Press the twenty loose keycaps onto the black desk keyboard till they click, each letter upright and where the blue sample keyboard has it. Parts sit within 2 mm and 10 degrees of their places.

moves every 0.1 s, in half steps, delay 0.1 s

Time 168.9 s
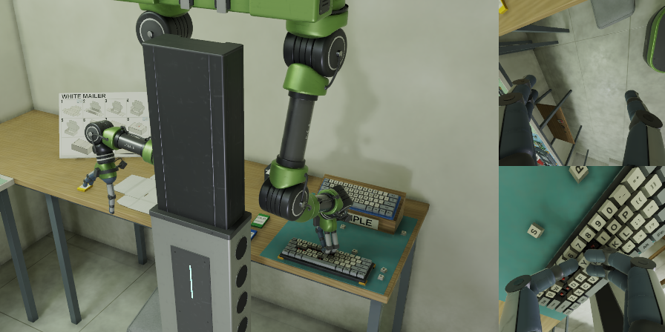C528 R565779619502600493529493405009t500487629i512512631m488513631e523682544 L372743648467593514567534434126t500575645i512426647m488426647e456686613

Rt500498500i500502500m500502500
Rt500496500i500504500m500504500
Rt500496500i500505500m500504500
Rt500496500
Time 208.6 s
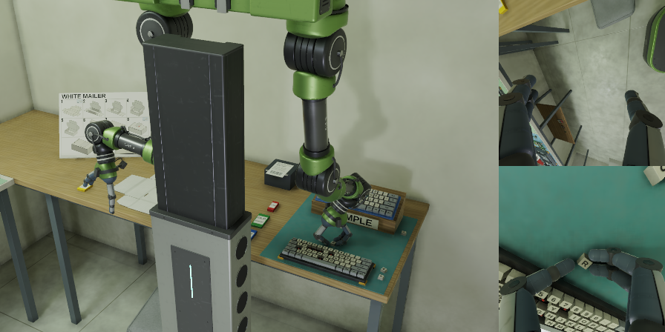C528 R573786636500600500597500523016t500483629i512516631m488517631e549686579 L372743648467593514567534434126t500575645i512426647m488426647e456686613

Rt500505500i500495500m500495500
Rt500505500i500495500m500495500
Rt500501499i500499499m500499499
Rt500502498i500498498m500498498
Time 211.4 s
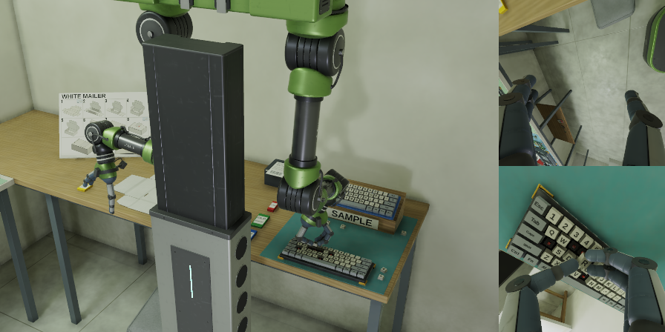C528 R556776622507600502595493529009t500487629i512513631m488513631e534686554 L372743648467593514567534434126t500575645i512426647m488426647e456686613

R501514498
R501516498
R500514497
R500512497t500502500i500497499m500497499
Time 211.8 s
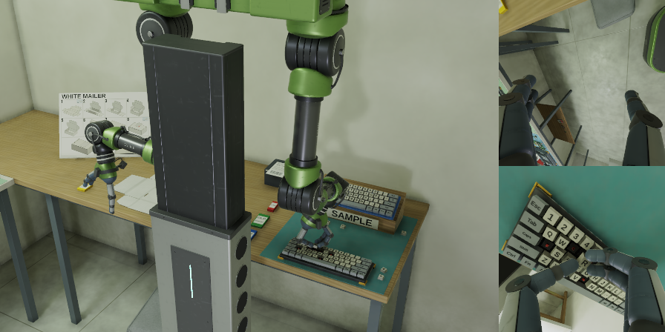C528 R556778622507600502595493529009t500487629i512513631m488513631e535686555 L372743648467593514567534434126t500575645i512426647m488426647e456686613

Rt500501500i500499500m500499500
Rt500499500i500501500m500501500
Rt500498500i500502500m500502500
Rt500496499i500504499m500504499
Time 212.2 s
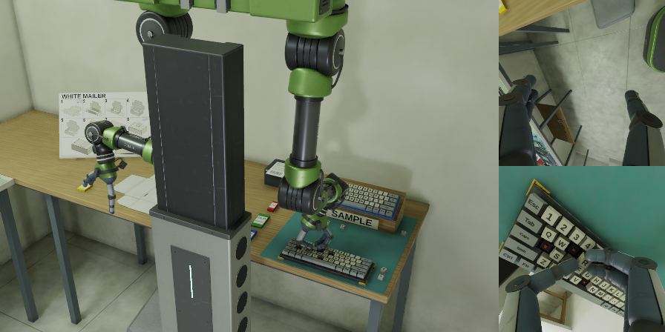C528 R556779622507600502595493529010t500487629i512514631m488514631e535686556 L372743648467593514567534434126t500575645i512426647m488426647e456686613

Rt500496500
Rt500496500i500503500m500503500
hold
R500498500
R500494500
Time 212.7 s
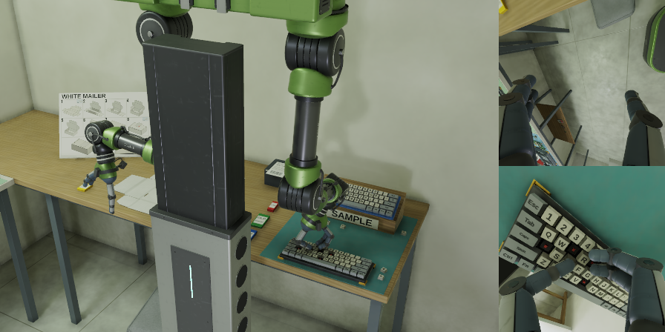C528 R556779622507600502595493529019t500482629i512518631m488518631e535686556 L372743648467593514567534434126t500575645i512426647m488426647e456686613

R500488500
hold
hold
hold
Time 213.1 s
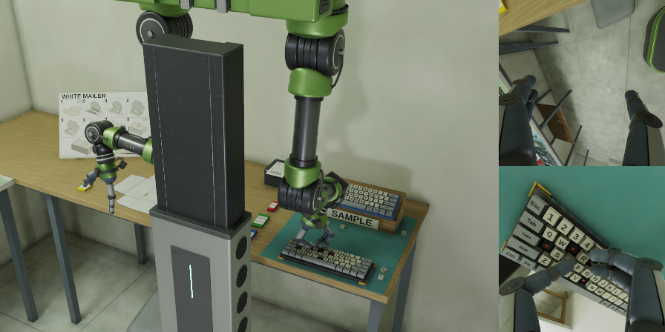C528 R556778622507600502595493529019t500481629i512518631m488518631e535686555 L372743648467593514567534434126t500575645i512426647m488426647e456686613

hold
R509498501
R518498503501500498500
R525500506502500497500
R525502506504500495500
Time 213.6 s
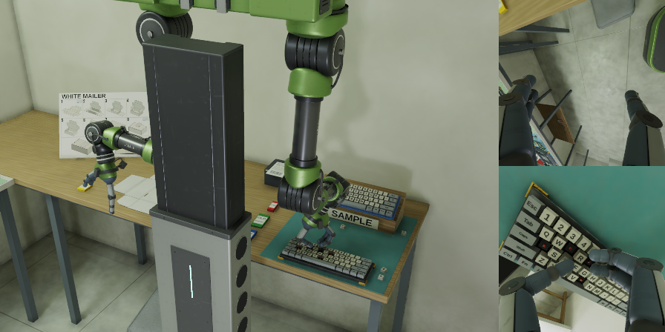C528 R558778622507600502595492529019t500481629i512518631m488518631e535686556 L372743648467593514567534434126t500575645i512426647m488426647e456686613

R521506505
R510510503
R504512501
R501510498
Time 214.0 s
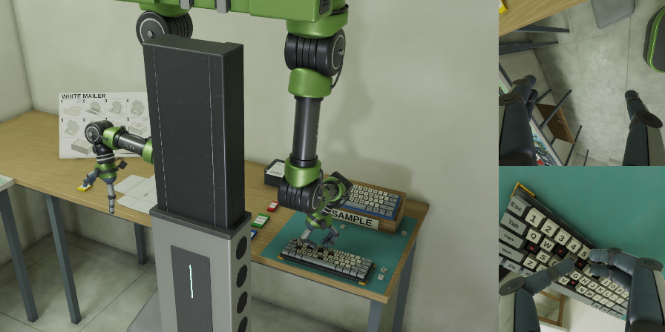C528 R561779623509600503595490529019t500481629i512518631m488518631e535686557 L372743648467593514567534434126t500575645i512426647m488426647e456686613

hold
Rt500499501
hold
Rt500499502
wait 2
R513496492500498500500t500494502i500504500m500504500
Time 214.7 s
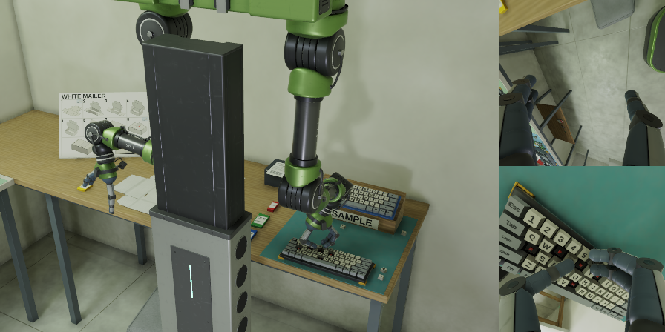C528 R561779623509600503595490529019t500482629i512518631m488518631e535686558 L372743648467593514567534434126t500575645i512426647m488426647e456686613

R532488483499494502500t500493502
R564482470498490503500t500489501i500507500m500507500
R594480455499486504500t500493500m500505500
R621486442498482506500t500498499
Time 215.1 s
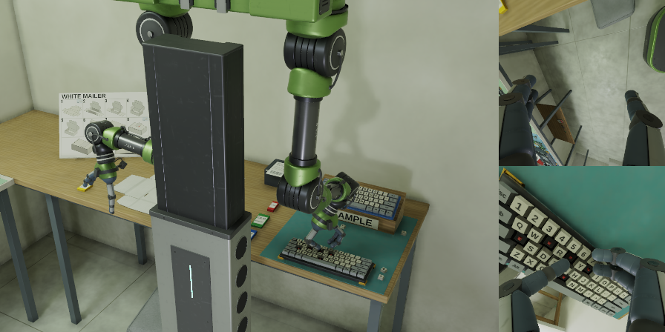C528 R567778621508600503594492532032t500473631i512523631m488523631e535686558 L372743648467593514567534434126t500575645i512426647m488426647e456686613

R640492433496480505500
R649496430495478506500t500502499
R650498429494476505500
R644498431494478505500
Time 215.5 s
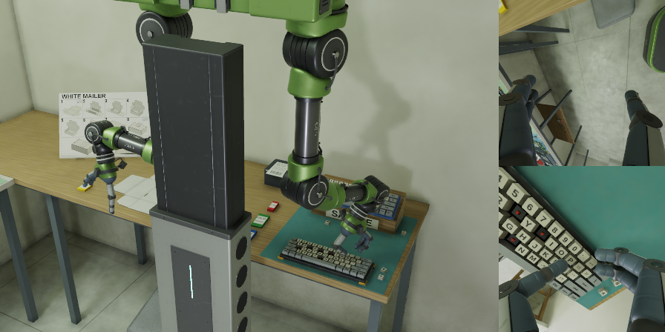C528 R589776610504600503590495543035t500473630i512525631m488525631e538687566 L372743648467593514567534434126t500575645i512426647m488426647e456686613

R631498434494480505500
R605498447495484504500
R574498462496488502500
R541498478
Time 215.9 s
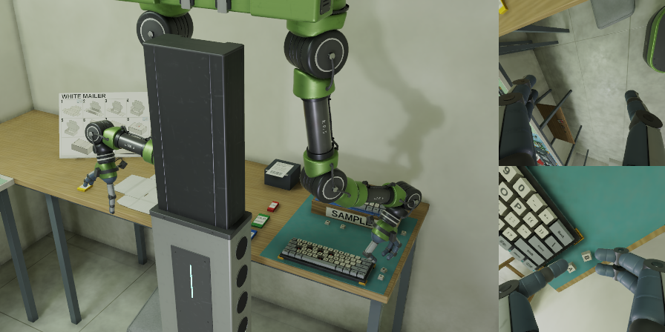C528 R609776601500600501585499552035t500473629i512525631m488525631e552686573 L372743648467593514567534434126t500575645i512426647m488426647e456686613

hold
hold
hold
hold
